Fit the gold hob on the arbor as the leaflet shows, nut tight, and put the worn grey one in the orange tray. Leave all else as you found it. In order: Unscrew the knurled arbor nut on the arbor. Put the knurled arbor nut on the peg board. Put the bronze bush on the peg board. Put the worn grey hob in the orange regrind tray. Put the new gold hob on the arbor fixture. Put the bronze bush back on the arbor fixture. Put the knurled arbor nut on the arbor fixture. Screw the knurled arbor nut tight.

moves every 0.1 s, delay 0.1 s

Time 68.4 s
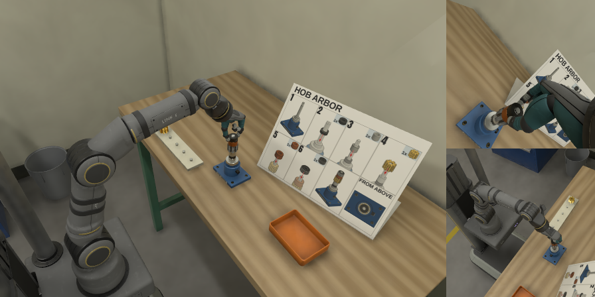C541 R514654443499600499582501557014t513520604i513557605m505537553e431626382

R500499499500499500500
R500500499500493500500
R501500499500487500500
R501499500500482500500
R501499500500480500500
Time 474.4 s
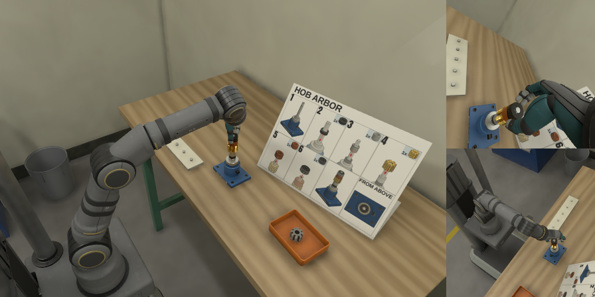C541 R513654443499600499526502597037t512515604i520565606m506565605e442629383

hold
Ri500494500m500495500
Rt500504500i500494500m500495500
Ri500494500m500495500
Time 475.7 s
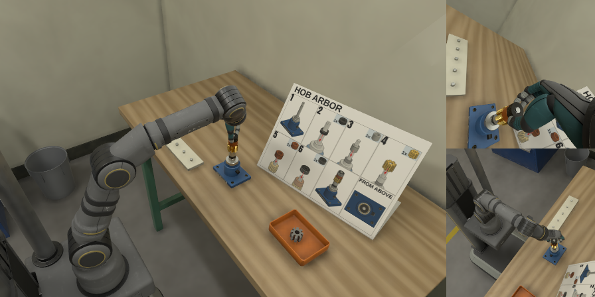C541 R513654443499600499526502597023t513521604i520556606m506557605e442629383

hold
R500500499500503500500
R500500499500507500500
R500500499500512500500
R500499500500516500500
R500499500500520500500
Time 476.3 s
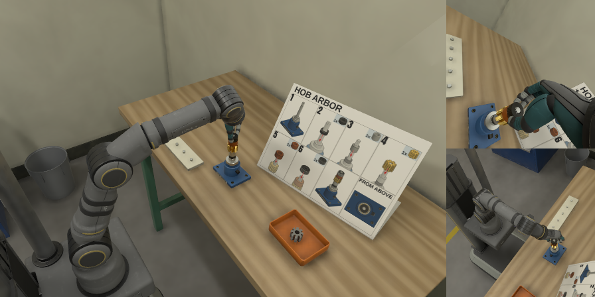C541 R513654443499600499534501594023t512521604i520556606m506557605e441629383

R500499499500522500500
R500500499500524500500
R501499499500524500500
R501499500500524500500
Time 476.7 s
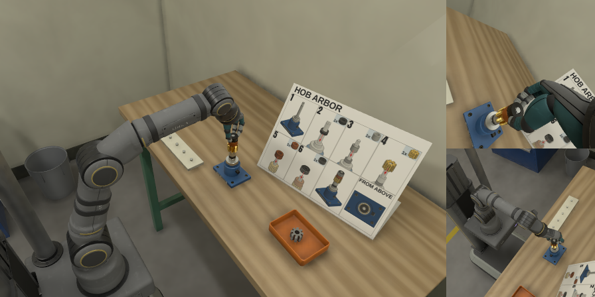C541 R513654443498600499557502582023t512521604i520556606m506557605e436627382

R501499499500524500500
R500500499500524499500
R500500499500524499500
R500499500500524500500
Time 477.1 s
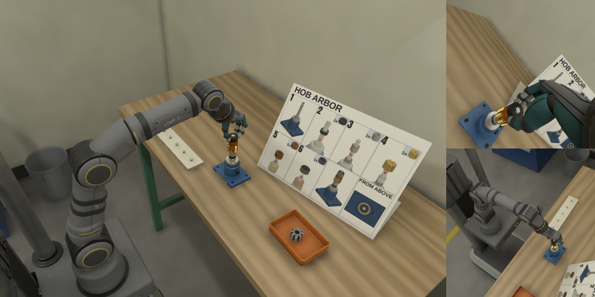C541 R513654443499600500577501563023t512521604i520556606m506557605e432626382

R500499500500524500500
R500499499500524500500
R500499499500524500500
R501499499500524500500
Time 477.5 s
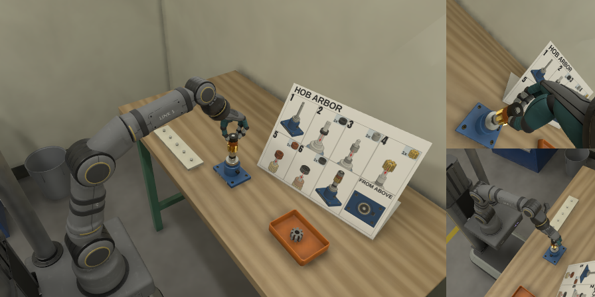C541 R513654443499600500592501539023t512521604i520556606m506557605e431626382

R501500499500524500500
R500500499500524500500
R500500499500524500500
R500500499500524500500
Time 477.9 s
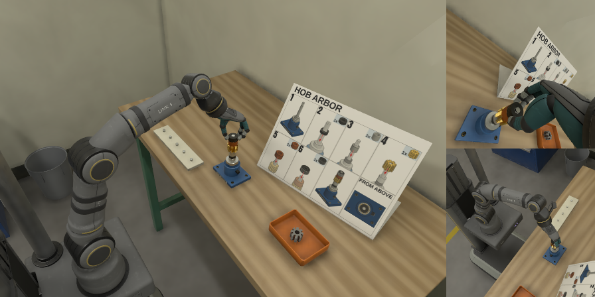C541 R513654443499600501599501512023t512521604i520556606m506557605e432626385

R500500499500524500500
R500499499500524500500
R500499499500524500500
R500499500500523500500
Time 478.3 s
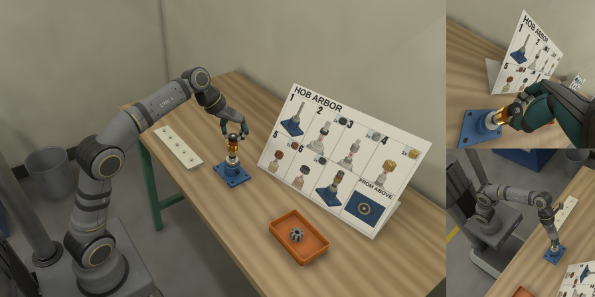C541 R513654443499600501599501484023t512521604i520556606m506557605e434628389

R500500500500521500500
R500500500500516500500
R500500500500512500500
R500500500500507500500
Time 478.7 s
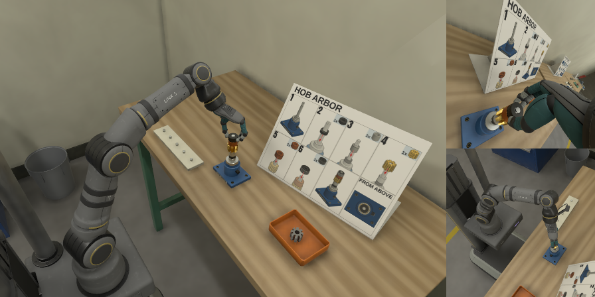C541 R513654443499600502592501462023t512521604i520556606m506557605e437631395

hold
hold
Rt503508499
hold
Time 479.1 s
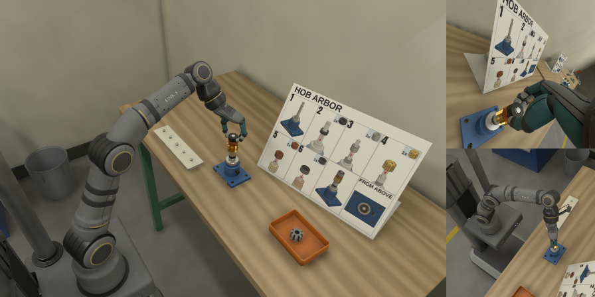C541 R513654443500600502591501458023t512521604i520556606m506557605e438632396

hold
Rt501504499i499497499m500498499
Rt499500500i500499500m500499500
Rt500499500i500501500m500501500
Rt500498500i500502500m500502500
Rt500498500i500502500m500502500
Rt500497500i500503500m500503500
Rt500496500i500507500m500505500
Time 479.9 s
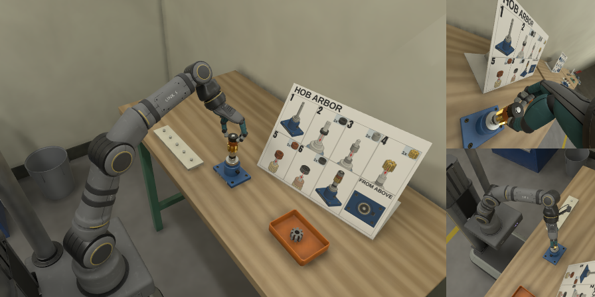C541 R513654443499600502591501458028t512518604i521559606m506560605e438632396

Ri499505499
Rt501498500
hold
R500499499500499500500
R500499499500496500500
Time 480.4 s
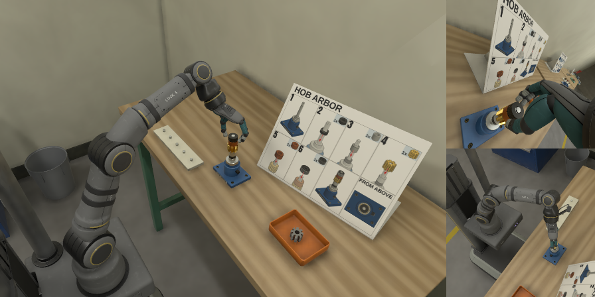C541 R513654443499600502591501458036t512515604i520564605m506564605e438632396

R500499499500491500500
R501500499500486500500
R501501499500482500500
R501500500500479500500
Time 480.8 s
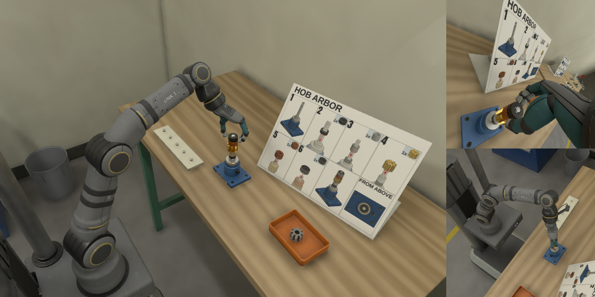C541 R513654443499600501594501465036t513515604i520564605m506564605e437630394

R501500500500477500500
R501499500500476500500
R501500500500476500500
R500500500500476500500
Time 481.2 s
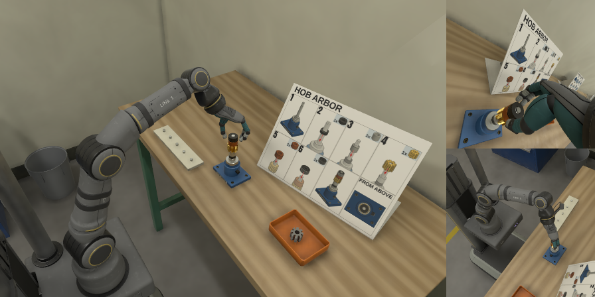C541 R513654443499600501600501490036t513515604i520564605m506564605e434628389

R500500500500476500500
R500500500500476500500
R501500499500476500500
R501499499500476500500
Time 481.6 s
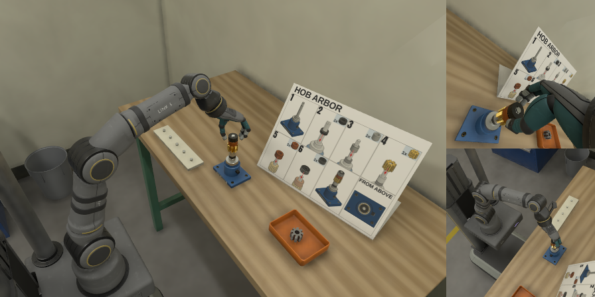C541 R513655443499600500598501519036t513515604i520564605m506564605e431626385

R501500499501476501500
R501499500501476501500
R501499500500476500500
R501499500500476500500
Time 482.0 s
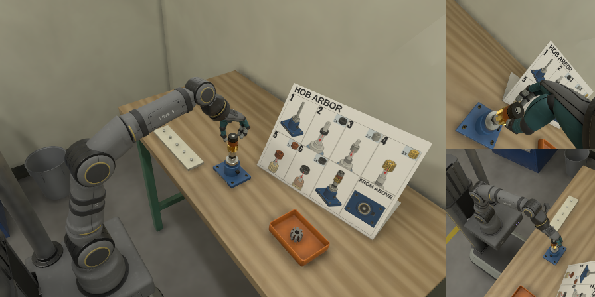C541 R513655443498600500589501545036t513515604i520564605m506564605e431626382

R501500499500476500500
R501501499500476500500
R500501500500476500500
R500500500500476500500
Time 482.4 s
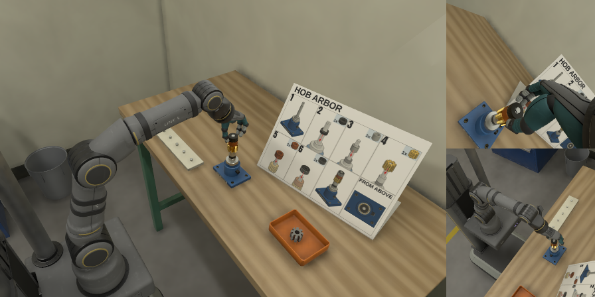C541 R513654443499600500573501568036t513515604i520564605m506564605e432626381

R501500500500476500500
R501499499500476500500
R501500499500477501500
R500500499500479501500
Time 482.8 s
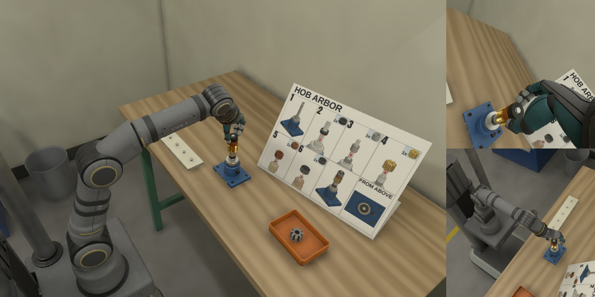C541 R513655443499600499551501586036t513515604i520564605m506564605e436627382

R500501500500482501500
R500500500500485500500
R501500500501490500500
hold
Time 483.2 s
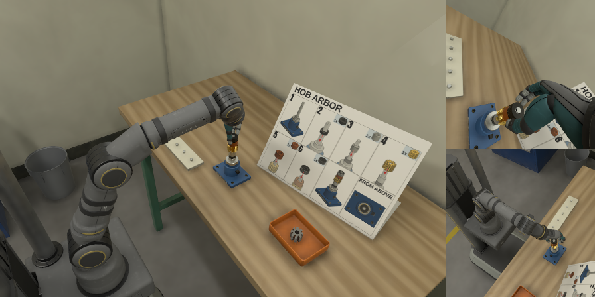C541 R513655443499600499531502595036t513515604i520564605m506564605e441629383

hold
R500500499
Rt500505500i500496500m500495500
hold
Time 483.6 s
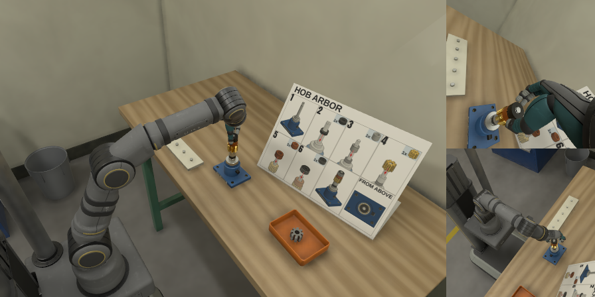C541 R513655443499600499526501597036t513515604i520564605m506564605e442629383

Rt500505500i500496500m500495500
Rt500504500i500496500m500495500
Rt500504500i500496500m500495500
Rt500499500i500496500m499500500
Ri500496500
Rt500504499i500499500m500497499
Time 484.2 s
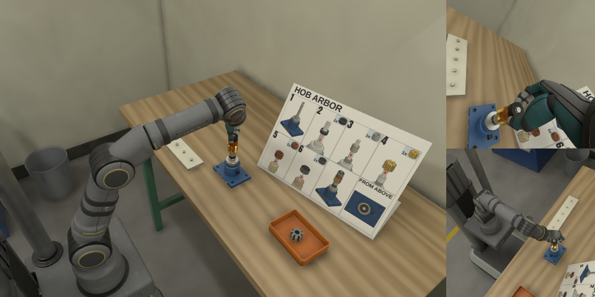C541 R513655443499600500526501596026t513519605i520558605m505559606e442629383

Rt500509498i500498499m500495498
Rt500506499i500499499m500496499
hold
Rt500506499
Ri500498500
hold
Rm500496499
Ri499497499
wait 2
R501499500500503500500t500507499
R501499500500507500500
R501499500500512500500m500496499
R500499500500516500500
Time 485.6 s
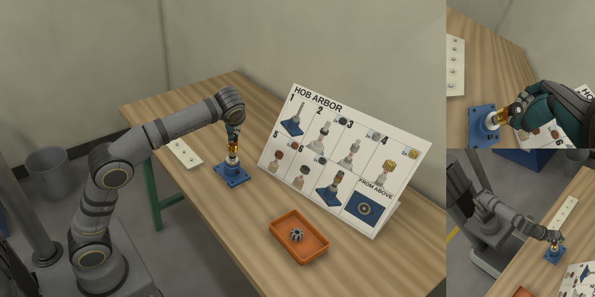C541 R513655443499600499531501595024t513520605i520557605m505558605e441629383

R500499500500519500500t501508498
R500500500500522500500
R500500500500523500500
R500499500500524500500
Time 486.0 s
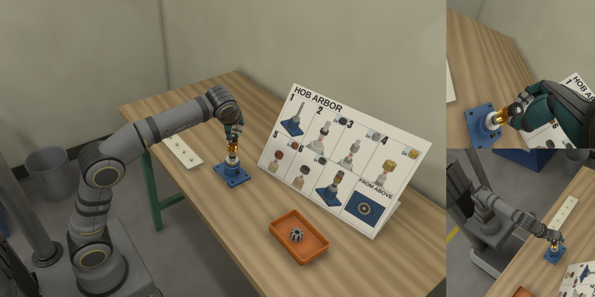C541 R513655443499600500551501586024t512521604i520557605m505557605e437627382

R500499500500524500500m500496499
R500499500499524500500
R500499500500524500500
R501499500500524500500
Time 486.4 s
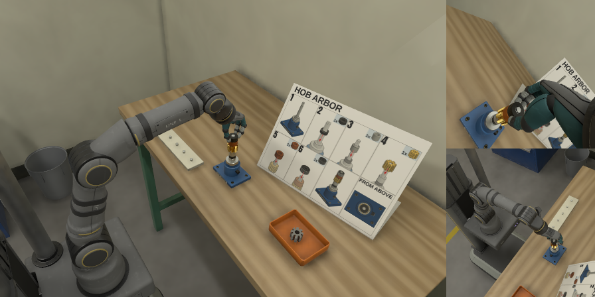C541 R513655443498600500573501569024t512521604i520557605m505558605e433626381

R501499500500524500500
R501499500500524500500
R500499500500524500500
R500499499500524500500
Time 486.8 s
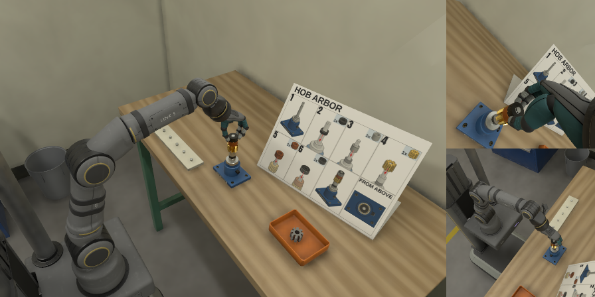C541 R513655443498600500589501546024t512521604i520557605m505558605e431626382

R500500499500524500500t503508498m500495498
R500500499500524500500
R500500500500524500500
R500499500500524500500
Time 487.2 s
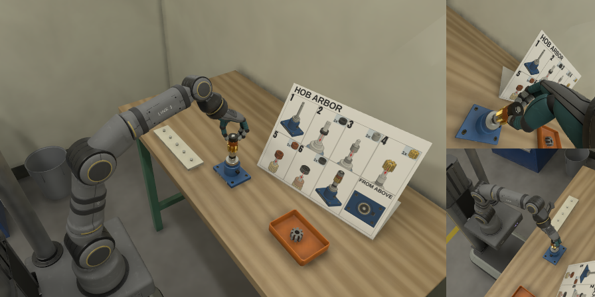C541 R513655443498600501598501519024t513521604i520558605m505557605e431626384

R500499500500524500500
R500499500500524500500
R501499500499524500500
R501499500499524500500
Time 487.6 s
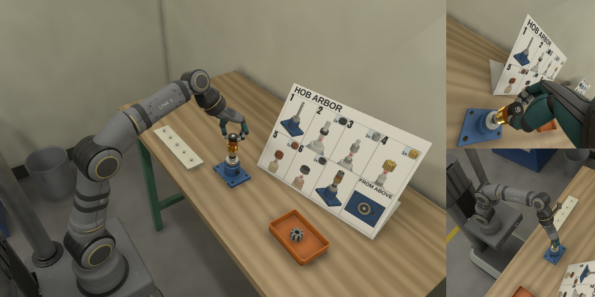C541 R513655443499600501600501491024t513521604i520558605m505557605e433627388

R501499500500523500500
R500499500500521500500
R500499500500517500500
R500499500500512500500
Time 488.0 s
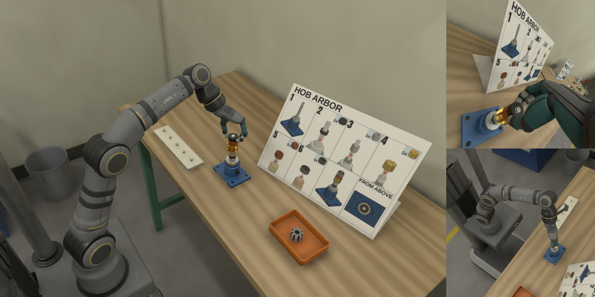C541 R513655443499600501594501466024t513521604i520558605m505557605e436630393

R500499500500507500500
hold
hold
hold
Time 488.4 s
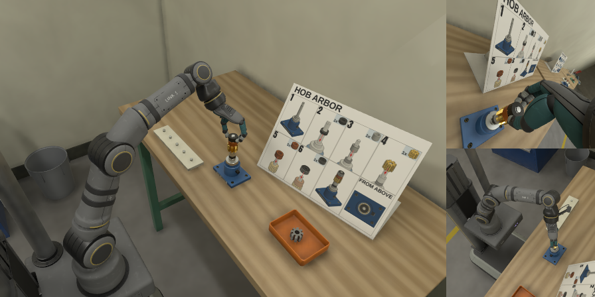C541 R513655443499600501591501458024t513521604i520558605m505558605e438632396

Rt500507499i500497500
hold
R500499499
hold
hold
Rt501506499m500496499
Rt500502500i500499500m500499500
Rt500499500i500501500m500501500
Rt500499500i500501500m500501500
Rt500498500i500502500m500502500
Rt500497500i500503500m500502500
Rt500495500i500505500m500505500
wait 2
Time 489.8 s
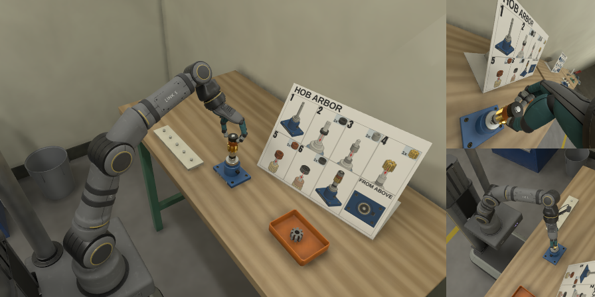C541 R513654443499600501591501458031t513517605i520562605m505561606e438632396

hold
hold
R500499500500497500500
R500499500500494500500
R500499500500488500500
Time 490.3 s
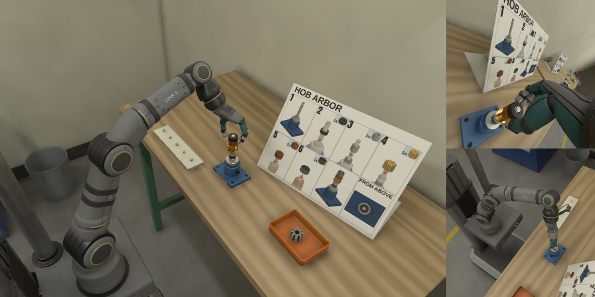C541 R513654443499600501591501459037t513515605i520564605m505564606e438632396

R501500500500484500500
R501500499500480500500
R501500499500478500500
R501500499500477500500
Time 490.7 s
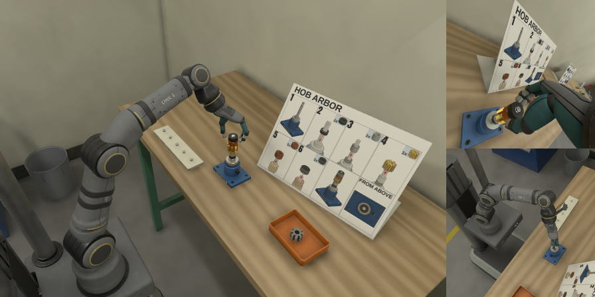C541 R513654443499600501597501477037t513515605i520564605m505564606e436629392

R501499500500476500500
R501499500500476500500
R500499500501476500500
R500500499501476500500
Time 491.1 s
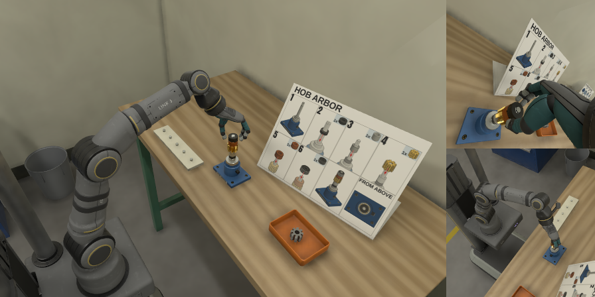C541 R513654443499600500600501505037t513515605i520564605m505564606e433627387

R501500499501476500500
R501500500500476500500
R502500500500476500500
R501500500500476500500
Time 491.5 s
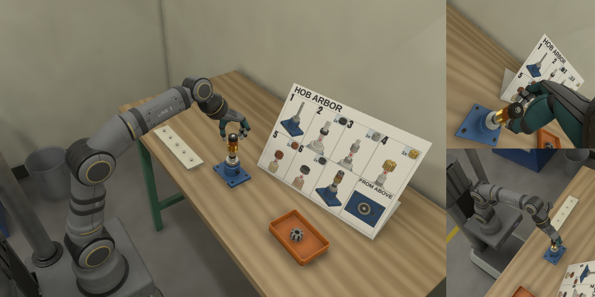C541 R513655443499600500595501532037t513515605i520564605m505564606e431626383

R501500500500476500500
R501500500500476500500
R501500500500476501500
R501499500500476501500
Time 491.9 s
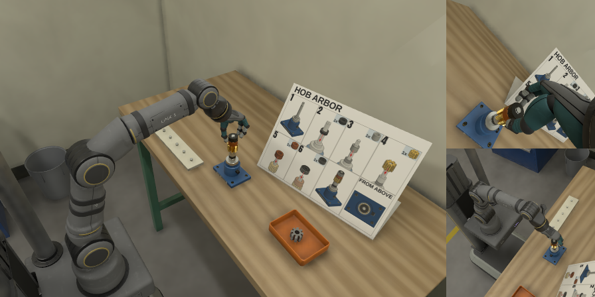C541 R513655443499600500582501557037t513515605i520564605m505564606e431626382

R501499499500476500500
R501500499500476500500
R501500499500476500500
R501500499500476500500
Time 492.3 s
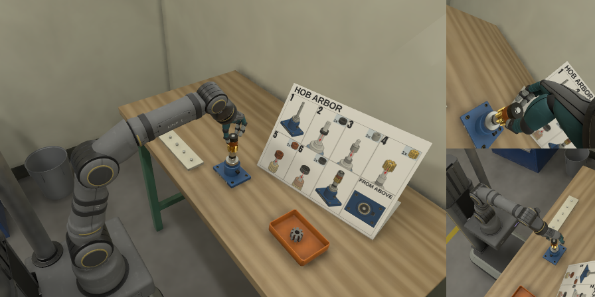C541 R513655443499600499563501578037t513515605i520564605m505564606e434626382

R501500499500477500500
R501500500501478500500
R500500500500480501500
R500500500500483501500
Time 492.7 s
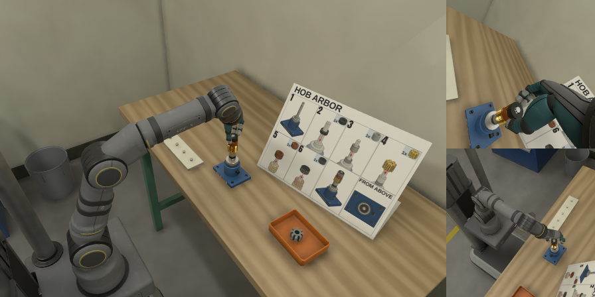C541 R513654443499600499540501592037t513515605i520564605m505564606e438628382

R500500500500487500500
hold
hold
hold
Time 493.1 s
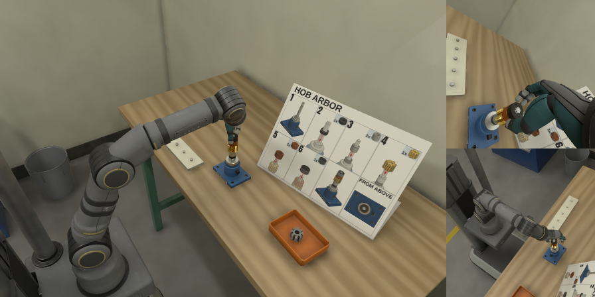C541 R513654444500600499526501596037t513515605i520564605m505564606e442629383

Rt500504500i500497500m500496500
Rt500506500i500494500m500494500
Rt500506500
Rt500505500i500494500m500494500
Rt500500499i500494500m500494500
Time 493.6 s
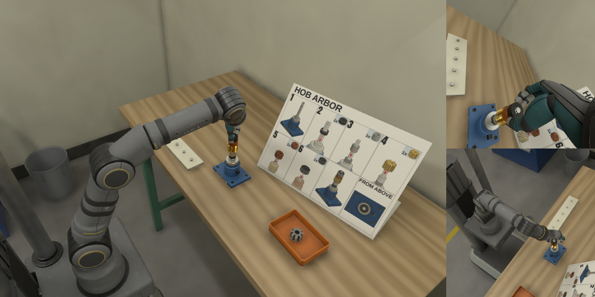C541 R513654444499600499526501596028t513519605i520560606m505559606e442629383

Rt500499500i500494500m500494500
Rt500504499i499498499m500498499
Rt501510498i499498499m500497498
Rt501512498i499498499
Ri499497499m500496498
